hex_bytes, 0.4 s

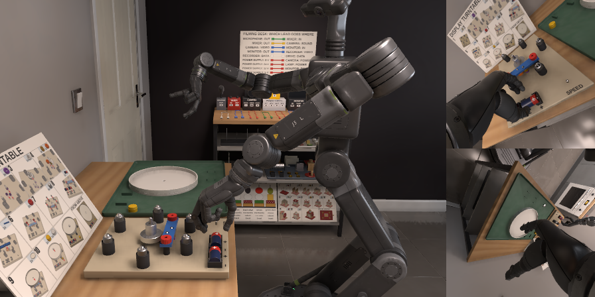R -183 279 1587, -82 51 -25, 56 61 -56, 96, tips 15 -12 123, 24 105 124, 6 106 125, -10 40 66, -22 39 60. L -15 446 841, 0 100 0, 100 0 1, 38, tips 16 -21 124, 24 -73 126, 7 -74 126, -10 -40 66, -21 -39 59. Base. Camera 524, 0 28 96, 100 -1 0

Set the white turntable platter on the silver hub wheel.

7BBA5BA52710C25D790008008008008008008008008008008008008008008008008008008008008008009A0800800800800800800800800800800800800800800800800800800
